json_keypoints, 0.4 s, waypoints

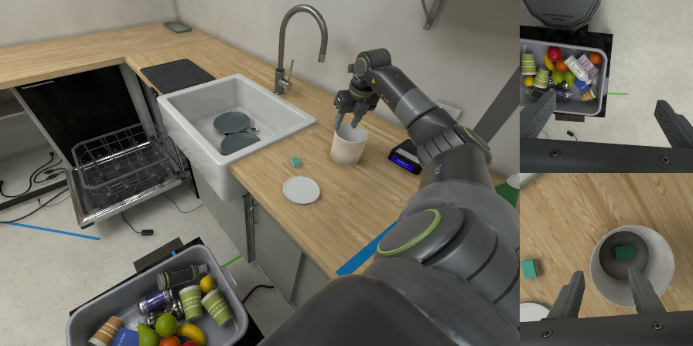R 491 -673 139, 18 -9 -98, -45 -89 0, 48. L 310 319 260, 0 0 -100, 0 100 0, 110. Camera 120 -51 575, 57 -43 -70, -60 -80 0
{"right": {"points": [469.7, -661.4, 256.2, 506.1, -642.1, 138.4, 475.6, -703.1, 138.7]}, "left": {"points": [310.8, 318.8, 379.6, 310.5, 384.0, 259.7, 310.5, 254.0, 259.5]}}

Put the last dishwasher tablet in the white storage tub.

{"right": {"points": [486.1, -504.3, 197.2, 547.7, -494.2, 89.2, 520.1, -556.5, 89.2]}, "left": {"points": [310.9, 319.4, 379.5, 310.8, 384.5, 259.5, 310.7, 254.5, 259.4]}}
